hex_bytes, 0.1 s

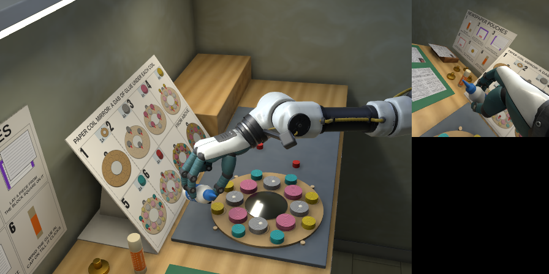R -48 559 692, -39 88 -26, -87 -45 -21, 29, tips 15 20 125, 23 64 125, 6 65 125, -10 43 56, -22 42 51. Base. Camera 684, -4 53 85, 100 7 0

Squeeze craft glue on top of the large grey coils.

82081081B8018A889DD87800800800800800800800800800800800800800800800800800800
